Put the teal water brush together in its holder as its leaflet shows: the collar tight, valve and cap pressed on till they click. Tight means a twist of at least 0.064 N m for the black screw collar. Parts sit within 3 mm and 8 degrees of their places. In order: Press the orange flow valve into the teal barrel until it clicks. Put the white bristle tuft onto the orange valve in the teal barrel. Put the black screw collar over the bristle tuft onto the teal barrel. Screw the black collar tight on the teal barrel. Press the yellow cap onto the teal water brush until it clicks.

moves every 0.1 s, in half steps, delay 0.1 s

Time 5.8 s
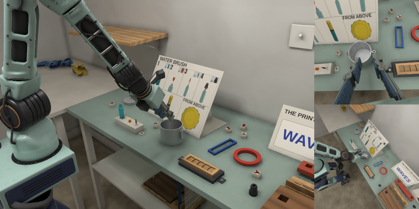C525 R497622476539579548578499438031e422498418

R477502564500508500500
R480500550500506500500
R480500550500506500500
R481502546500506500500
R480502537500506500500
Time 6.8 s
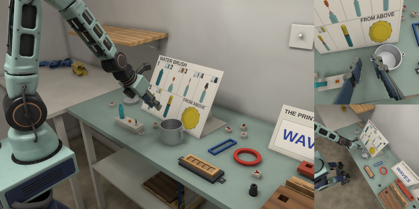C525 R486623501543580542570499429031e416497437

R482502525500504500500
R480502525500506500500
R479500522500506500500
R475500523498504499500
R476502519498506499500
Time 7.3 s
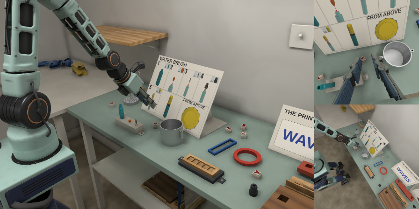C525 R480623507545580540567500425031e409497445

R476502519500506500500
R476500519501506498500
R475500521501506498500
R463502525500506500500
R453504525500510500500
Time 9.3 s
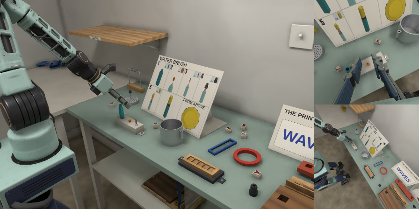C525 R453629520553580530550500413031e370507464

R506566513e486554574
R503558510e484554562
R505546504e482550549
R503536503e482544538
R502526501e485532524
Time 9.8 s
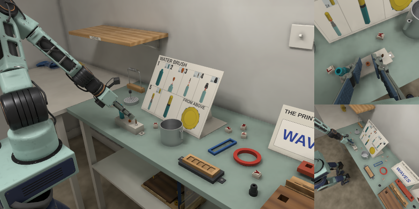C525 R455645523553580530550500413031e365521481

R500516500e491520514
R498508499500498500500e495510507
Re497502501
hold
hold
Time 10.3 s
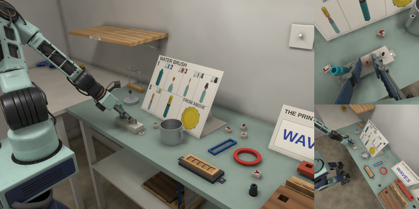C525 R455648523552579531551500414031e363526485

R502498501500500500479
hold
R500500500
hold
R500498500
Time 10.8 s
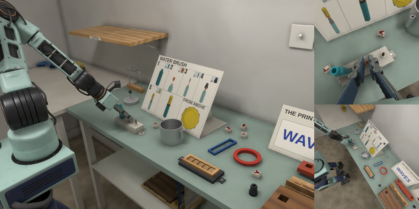C525 R455648523552579531551500414012e363526485

R500488500e499490491
R500472500e501476479
R498452499e513452458
R494440500e526436439
R492440497e531436432
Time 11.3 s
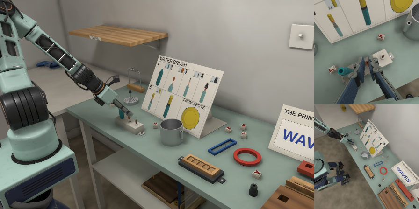C525 R455640523552579531551500414012e364520480

R490446498e528446436
R490456498e522458444
R492466499e518468456
R494476500e513480471
R496486501e504488482
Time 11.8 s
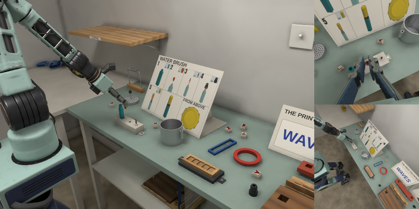C525 R452627523552580531551500414012e372506463

R498494499e501496492
Re501498498
hold
hold
R493500512e499502504
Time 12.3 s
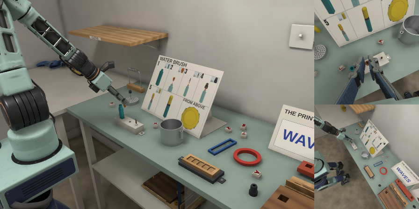C525 R452626522552580531551500414012e373505461

R485500524e500504506
R478500537e501504509
R476500542e502506511
R479502539e502506511
R483504530e500506513
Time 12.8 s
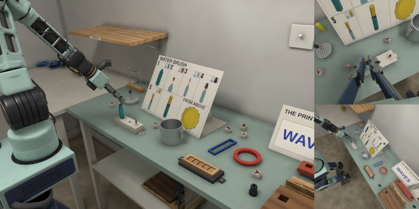C525 R447626531552580530551500414012e373506463

R489506517e496506511
R495508509e495506509
Re498504506
hold
hold
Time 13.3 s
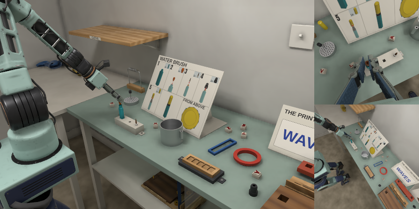C525 R445628534552580531551500414012e372507466

hold
R500502500
R500504500
R499506502
R498508499
R498508499
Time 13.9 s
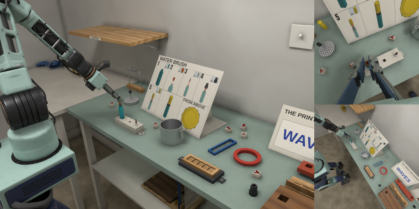C525 R445629534552580531551500414012e372508466

R500508500
R500508500
R500506500
R500506500
R500508500
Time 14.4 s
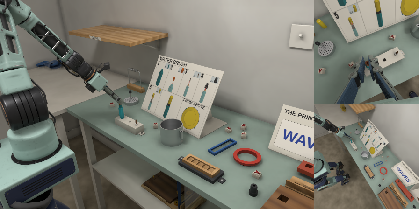C525 R445630534552579531551500414012e370509468

R500500500
hold
hold
hold
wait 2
R500500500500500500518
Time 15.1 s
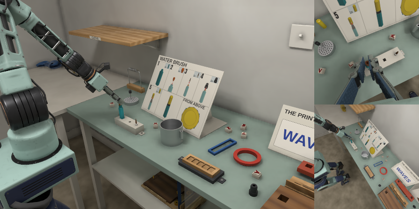C525 R445630534552580531551500414012e370509468

hold
hold
hold
hold
hold
R503488499
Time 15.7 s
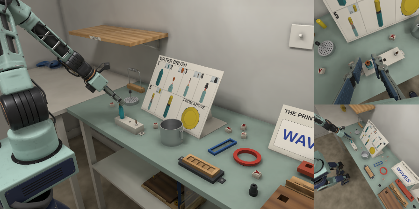C525 R445630534552580531551500414030e370509468

R508476490
R526480469
R546492451
R559508438
R563522431
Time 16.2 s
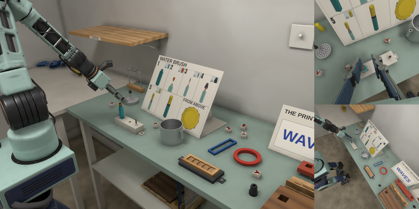C525 R450627528552580531551500414030e373506464

R551540442500502500500
R536554460
R521560478
R510556489
R502548494
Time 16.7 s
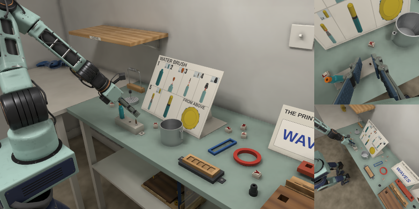C525 R463639515552580531550500414030e367519480

R499538497
R500526500
R500518500
hold
hold
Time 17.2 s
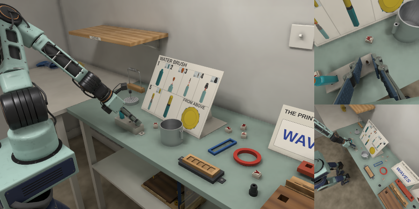C525 R463648515552580530550500414030e363531490

hold
R500500500499500502480
hold
R500500500500500500500
hold
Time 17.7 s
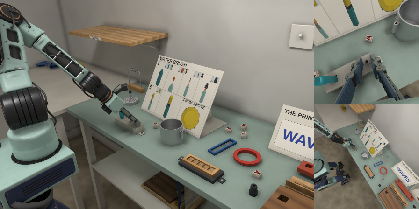C525 R463648514552580530550500414018e364530490

hold
hold
R500492500500500500497
R500480500
R496462505
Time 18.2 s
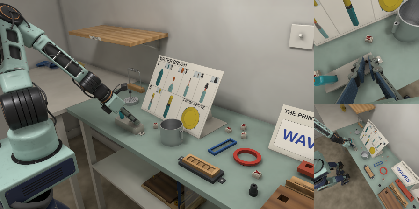C525 R463648514552580530550500414012e364530489

R491444512
R479436524
R464434540
R456440550
R456450550
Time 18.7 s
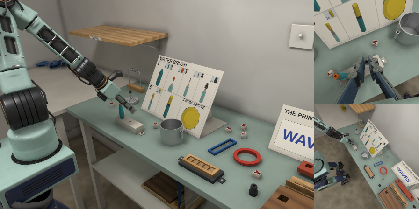C525 R458633520552580530550500414012e370511471

R458462546
R462474540
R468486535
R476500530
R484508520
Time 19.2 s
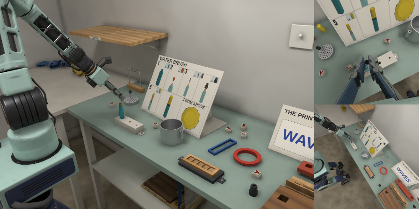C525 R447623531552580530550500413012e377503461

R490510509e483510513
R497508503e484508509
Re494504504
hold
hold
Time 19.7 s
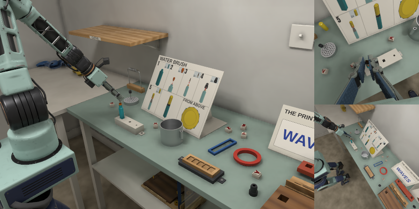C525 R445625534552580530550500413012e375505463

hold
R500502500
R498504499
R498506499
R500508500
R500508500
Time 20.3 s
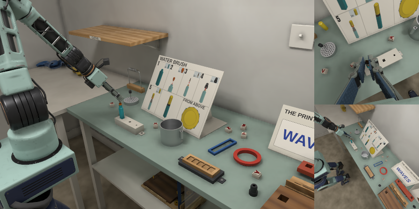C525 R445626534552580530550500413012e374506464

R500506500
R500506500
R500508500
R500508500
R500506500
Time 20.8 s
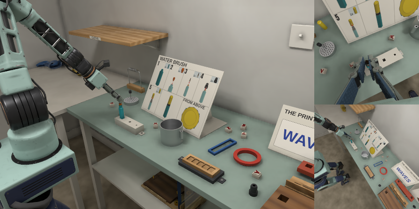C525 R445628534552580530550500413012e373507466

R500500500
hold
hold
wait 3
R500500500500500500532
hold
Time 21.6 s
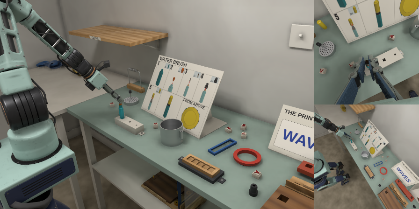C525 R445628534552580530550500413012e373507466

hold
hold
hold
hold
hold
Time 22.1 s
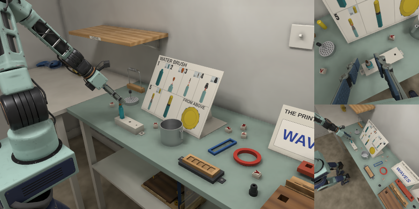C525 R445628534552580530550500413044e373507466

R500492500
R500476500
R507456492
R518440481
R537444458
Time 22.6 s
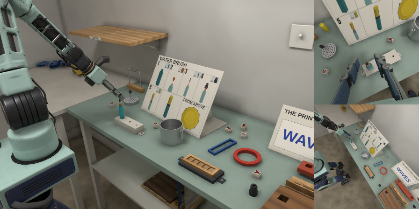C525 R446621533552580530550500413044e376504461

R560464434
R574486418501504498500
R578504413501506498500e515492476
R576510413501508498500e504498495
R576512413501510498500e497502509
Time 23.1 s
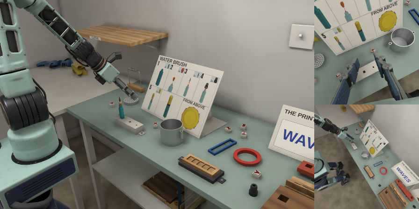C525 R464616513553580529548501412044e387497446

R577512411499510497500e492508527
R579512412499510497500e493514544
R578510413500512500500e499520557
R581510412501512498500e512524566
R578514409499512497500e531526567
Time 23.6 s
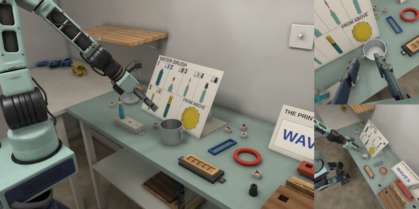C525 R485619489556579525539501408044e387499454

R578512413499512497500e547528564
R577510415501512498500e561528556
R576512413501512498500e573528546
R577512411499512497500e582530538
R577512411499512497500e585532529
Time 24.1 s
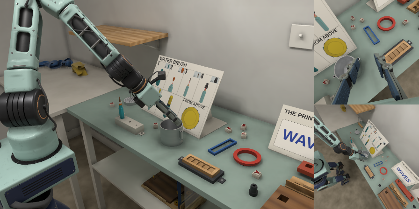C525 R507622465559578519530501404044e402506470

R578510413501512498500e589536517
R576510413501512498500e592536510
R577514411499512497500e595540502
R576518413499512497500e593544495
R576522413501512498500e593548489
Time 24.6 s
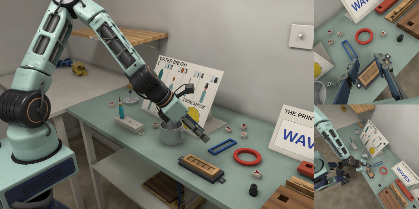C525 R529626440562577512519500402044e428516474

R576524415501510498500e592552482
R572528420499510497500e585552478
R564532428499510497500e574550478
R557530438499510497500e564548476
R549526446501508498500e551542478
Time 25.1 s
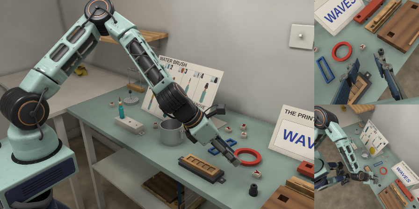C525 R548634419564577507510500400044e452530469

R540520455501506498500
R532516465499504497500
R523510478
R516506486
R507502492
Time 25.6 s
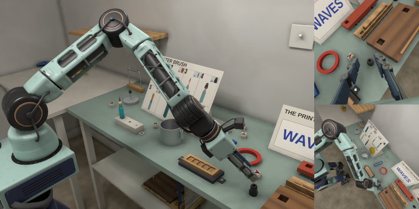C525 R557639409564576504506500400044e463539463

hold
hold
R502500501
hold
R500502500
R500512500
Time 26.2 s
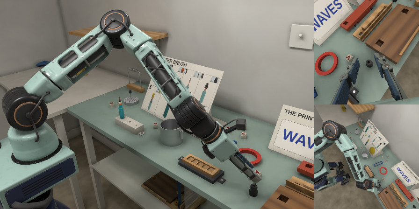C525 R558639408565576504506500400044e464539462

R502526501
R508538501
R510546502e520538503
R511540500e518536502
R511532500e515528499
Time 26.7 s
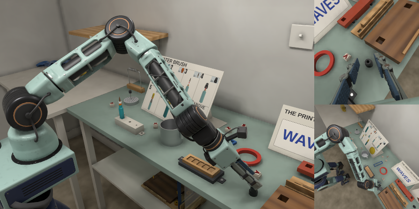C525 R559647408565576504506500400044e467545462

R508522501
R506514500
hold
R500500500
hold
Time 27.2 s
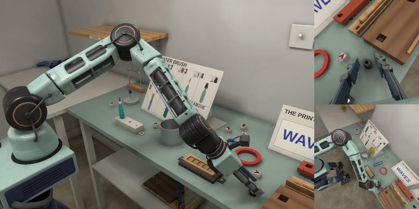C525 R561652408565576504506500400044e470550462

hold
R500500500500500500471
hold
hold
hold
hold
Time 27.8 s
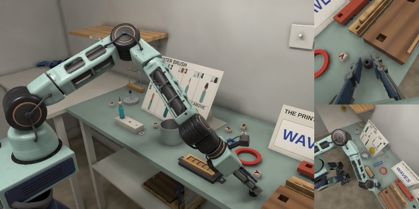C525 R561652408565576504506500400022e470550462

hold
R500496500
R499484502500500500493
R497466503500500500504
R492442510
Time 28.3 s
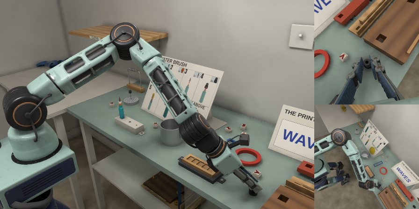C525 R561651408565576504506500400020e469548462

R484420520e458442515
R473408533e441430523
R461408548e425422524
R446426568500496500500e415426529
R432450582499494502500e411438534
